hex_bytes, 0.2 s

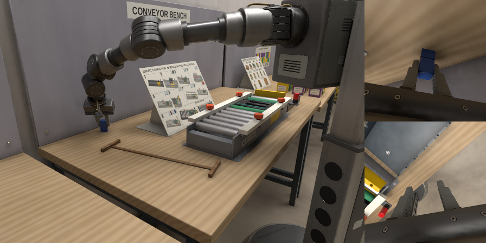R 685 167 1383, 0 100 0, 91 0 41, 46. L -334 359 1012, -4 88 46, -100 0 -8, 25. Base. Camera 1214, 0 33 95, 100 -1 0

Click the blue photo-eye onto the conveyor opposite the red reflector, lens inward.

80080080080080080093D7647D572480980F813FFF800800800
